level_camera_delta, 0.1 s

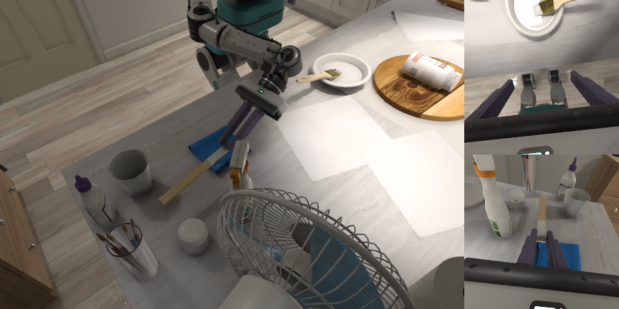R -36 572 514, -63 50 -60, -69 0 72, 21. L 228 436 1044, 0 100 0, -79 0 -62, 128. Camera 658, -3 77 64, 100 4 0

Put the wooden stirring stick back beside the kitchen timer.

R464515468498500502480 L500500500
